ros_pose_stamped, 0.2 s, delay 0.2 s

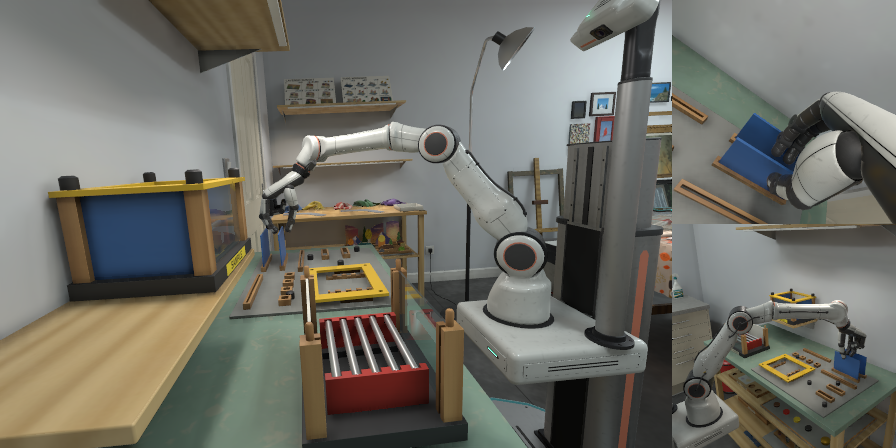R 710 -321 136, 0 1 -100, 100 0 0, 23, tips 21 44 176, 33 88 178, 9 89 178, -14 57 94, -30 56 84. Base. Camera 599 813 342, -7 -98 -18, -100 8 -5
pose: {position: {x: 0.7103, y: -0.3214, z: 0.1365}, orientation: {x: -0.708, y: -0.706, z: -0.001, w: 0.004}}
gripper: {position: 0.0227}
thumb: {thumb_x: 0.0214, thumb_y: 0.0443, thumb_z: 0.1763}
index: {index_x: 0.0334, index_y: 0.0881, index_z: 0.1779}
middle: {middle_x: 0.0093, middle_y: 0.0887, middle_z: 0.1776}
ring: {ring_x: -0.0144, ring_y: 0.0567, ring_z: 0.0936}
little: {little_x: -0.0303, little_y: 0.0558, little_z: 0.0844}
base: {forward: 0.0000, left: 0.0000, turn_left: 0.000}

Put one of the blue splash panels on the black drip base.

pose: {position: {x: 0.7106, y: -0.3209, z: 0.1264}, orientation: {x: -0.708, y: -0.706, z: -0.001, w: 0.003}}
gripper: {position: 0.0226}
index: {index_x: 0.0333, index_y: 0.0873, index_z: 0.1779}
middle: {middle_x: 0.0093, middle_y: 0.0879, middle_z: 0.1776}
ring: {ring_x: -0.0145, ring_y: 0.0568, ring_z: 0.0929}
little: {little_x: -0.0299, little_y: 0.0556, little_z: 0.0844}
base: {forward: -0.0001, left: 0.0000, turn_left: 0.000}
